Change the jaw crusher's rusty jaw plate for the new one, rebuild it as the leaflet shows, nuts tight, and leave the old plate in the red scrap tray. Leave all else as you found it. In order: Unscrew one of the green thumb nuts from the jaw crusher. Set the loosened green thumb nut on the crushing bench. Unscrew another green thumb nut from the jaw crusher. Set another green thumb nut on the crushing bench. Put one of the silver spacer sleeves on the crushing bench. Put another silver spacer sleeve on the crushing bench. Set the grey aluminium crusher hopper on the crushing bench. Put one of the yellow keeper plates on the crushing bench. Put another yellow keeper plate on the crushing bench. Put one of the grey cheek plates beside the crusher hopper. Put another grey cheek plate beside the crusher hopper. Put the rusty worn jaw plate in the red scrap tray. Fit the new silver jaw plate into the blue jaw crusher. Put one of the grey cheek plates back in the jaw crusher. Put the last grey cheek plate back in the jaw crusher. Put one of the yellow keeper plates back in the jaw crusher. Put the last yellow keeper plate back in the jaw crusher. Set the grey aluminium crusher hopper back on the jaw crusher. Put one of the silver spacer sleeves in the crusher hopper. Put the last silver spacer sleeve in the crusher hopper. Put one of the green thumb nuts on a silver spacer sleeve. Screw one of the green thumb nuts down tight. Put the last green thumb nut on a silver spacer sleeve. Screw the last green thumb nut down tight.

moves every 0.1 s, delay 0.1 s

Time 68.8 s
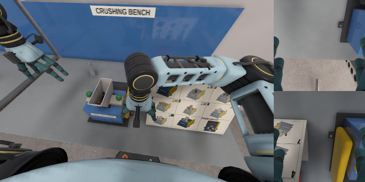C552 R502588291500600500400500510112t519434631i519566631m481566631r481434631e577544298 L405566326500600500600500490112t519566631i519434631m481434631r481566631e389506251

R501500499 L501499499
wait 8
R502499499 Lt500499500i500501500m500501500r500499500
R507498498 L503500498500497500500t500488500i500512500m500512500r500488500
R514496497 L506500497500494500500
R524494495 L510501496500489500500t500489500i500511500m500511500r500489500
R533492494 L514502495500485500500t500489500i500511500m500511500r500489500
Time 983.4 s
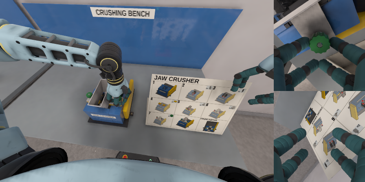C552 R589557294501600500459500591037t519474631i519526631m481526631r481474631e626536237 L482591310500600500552500585028t519522630i519478631m481492627r481507627e409517295

L501500507500453500500t500508500i500492500m500484503r500517503e506493499
L500500507500453500500t500503500i500495500m500485503r500516503
L499499507500453500500t500500501m500490503r500511503
L498499506500453500500m500494502e504492498
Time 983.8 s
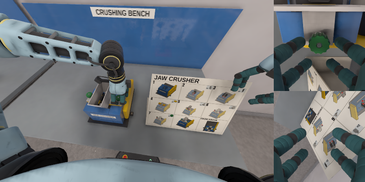C552 R589557294501600500459500591037t519474631i519526631m481526631r481474631e626536237 L483590312500600500501500600042t519529630i519472631m481477629r481523630e411514294

L497499506501453500500i500501500r500504501
L498499504501462500500m500498500
L498499503500476500500
Lm500499500
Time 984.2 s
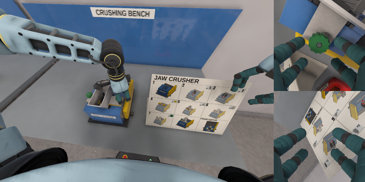C552 R589557294501600500459500591037t519474631i519526631m481526631r481474631e626536237 L482591314500600501453499588040t519528631i519472631m481473631r481528631e413512293

hold
hold
hold
Lt500490500i500510500m500510500r500490500
Lt500491498i500513497m500513497r500487497
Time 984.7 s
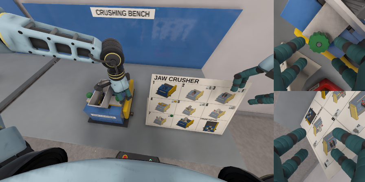C552 R589557294501600500459500591037t519474631i519526631m481526631r481474631e626536237 L482591315500600500448500585040t519528631i519472631m481472631r481528631e413511293

Lt500496500i500503500m500503500r500496500
Lt500496500m500504500r500496500
Lt500487496i500519494m500517494r500483494
Lt500474488i500537481m500536481r500465481
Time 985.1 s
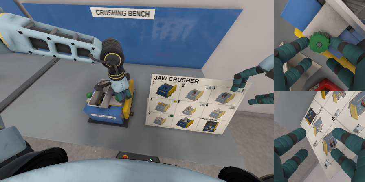C552 R589557294501600500459500591037t519474631i519526631m481526631r481474631e626536237 L482591315500600500448500586026t519520631i519478630m481481630r481519630e413511293

Lt499472484i500542474m500537475r500463475
Lt499478489i500535481m500519488r500481488
L500499497501508500500t500482492i500530485m500513492r500487492
L501500495501523500500t500485494i500527488m500510495r500490495e498506503
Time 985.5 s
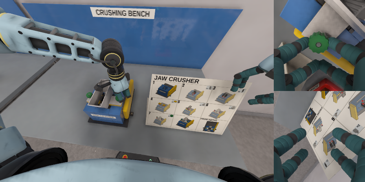C552 R589557294501600500459500591037t519474631i519526631m481526631r481474631e626536237 L482591314500600500449500586022t518518630i519480630m481495625r481505625e413512293

L501500493500536500500t500486494i500525489m500508496r500491496
L501500491500543500500
L500500491500546500500t500483493i500526488m500511494r500489494e496509504
L499500491500547500500
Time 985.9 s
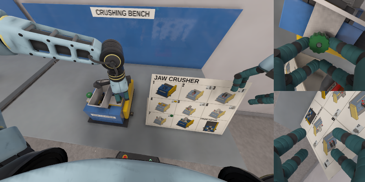C552 R589557294501600500459500591037t519474631i519526631m481526631r481474631e626536237 L483591313500600500486500599022t518519630i519481630m481495626r481506626e411514294

L498500491500547500500
L497501491500547500500e493510502
L496501491500547500500
L495501492500546500500
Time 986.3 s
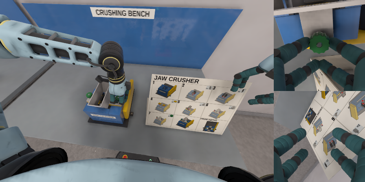C552 R589557294501600500459500591037t519474631i519526631m481526631r481474631e626536237 L482591310500600500539500592022t519519630i519481630m481495626r481506626e409517295

L495500493500538500500e493509501
L497500495500524500500
hold
hold
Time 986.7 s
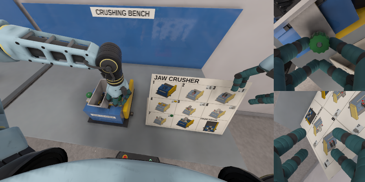C552 R589557294501600500459500591037t519474631i519526631m481526631r481474631e626536237 L481591308500600501572500569022t519519630i519481630m481495626r481506626e408519295

hold
hold
L500500500500484499500t500487495i499520491m500509495r500491495
L502500502500469499500t500495499i500507498m500503499r500497499
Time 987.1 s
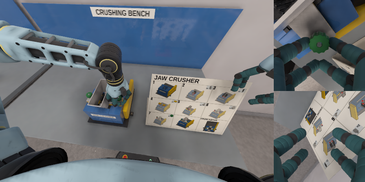C552 R589557294501600500459500591037t519474631i519526631m481526631r481474631e626536237 L481591308500600501573500569022t519519630i519481630m481495626r481506626e408518295

L503500504500458500500t500501500i500499500m500499500r500501500e507493500
L502500506500454500500t500503500i500496500m500497500r500503500
L501500507500452500500t500504500i500495500m500495500r500505500
L500500507500452500500t500508500i500491500m500485503r500515503e506493499
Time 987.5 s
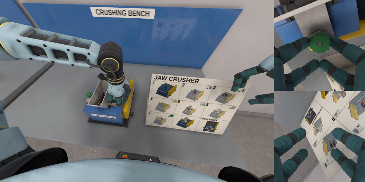C552 R589557294501600500459500591037t519474631i519526631m481526631r481474631e626536237 L482591310500600500535500594028t519522630i519479630m481492626r481508626e410516295

L499499507500453500500t500508501i500494501m500484504r500516504
L498499507500453500500t500503501m500485504r500514504
L497499507500453500500r500509502e503493498
L497500506501456500500t500499500m500494501
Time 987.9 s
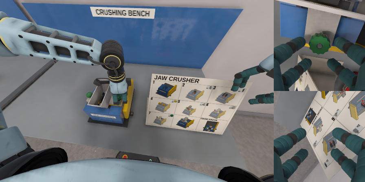C552 R589557294501600500459500591037t519474631i519526631m481526631r481474631e626536237 L482590313500600500481500598041t519529631i519472631m481477630r481523630e412513294

L498500504501469500500r500503501
L498499502500483500500
L499499500r500502500
Lr500501500
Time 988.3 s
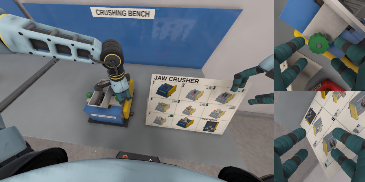C552 R589557294501600500459500591037t519474631i519526631m481526631r481474631e626536237 L482591314499600500449500586041t519528631i519472631m481473631r481527631e412512293

hold
hold
Lt500490500i500511500m500510500r500490500
Lt500491498i500513497m500513497r500487497
Lt500496500i500504500m500503500r500496500
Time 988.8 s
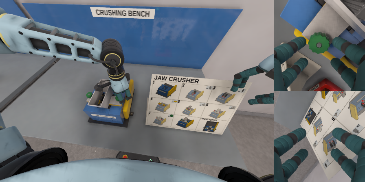C552 R589557294501600500459500591037t519474631i519526631m481526631r481474631e626536237 L482591314499600500448500586027t519521631i519478631m481479630r481521631e413512293

Lt500499500m500503500r500496500
Lt500490497i500516495m500512496r500487496
Lt500477490i500535483m500532484r500468484
Lt500468482i500547467m500542470r500458469
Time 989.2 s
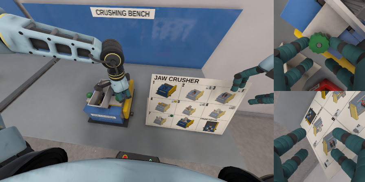C552 R589557294501600500459500591037t519474631i519526631m481526631r481474631e626536237 L482591314499600500448500586023t519519630i519480631m481492626r481507627e413512293

Lt500470484i500544470m500530479r500470478
L500499498501508500500t500472486i500542473m500525483r500475482
L501499495501522500500t500474488i500539476m500522486r500478485
L502500493500536500500t500476489i500537479m500520488r500480487e497508504
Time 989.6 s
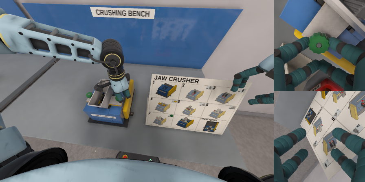C552 R589557294501600500459500591037t519474631i519526631m481526631r481474631e626536237 L482591314500600500456499590022t519518630i519481630m481495625r481505625e412512293

L501499492500543500500t500477491i500535481m500518490r500481489
L500499491500546500500t500478491i500534482m500517490r500483490
L499500491500547500500t500479492i500533483m500516491r500484491e495509503
L498500491500547500500t500481492i500530485m500514492r500486492
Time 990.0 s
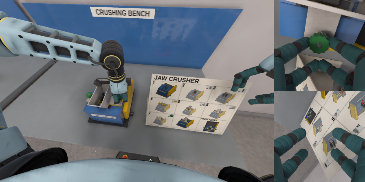C552 R589557294501600500459500591037t519474631i519526631m481526631r481474631e626536237 L483591312500600500506500600022t519519630i519481630m481495626r481505626e411515294

L497500492500547500500t500482493i500528487m500512494r500488493
L496500492500547500500t500483494i500526489m500510495r500489495e493510502
L495500492500546500500t499484494i500525489m500509495r500490495
L495500494500538500500t499485495i500524490m500508496r500491496
